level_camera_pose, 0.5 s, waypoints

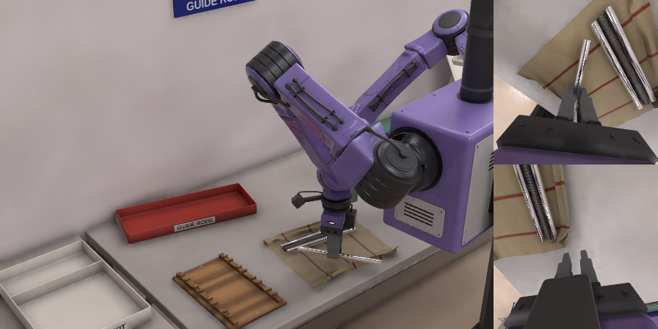R 245 953 1643, -1 100 0, -51 -1 86, 20. L 186 979 1429, 0 100 1, 32 -1 95, 12. Base. Camera 1815, -1 46 89, 100 2 0
R561738661499600500449499586020 L546745607500600501532499595012 B500500500

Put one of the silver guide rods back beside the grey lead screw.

L543739616500600500504500600008
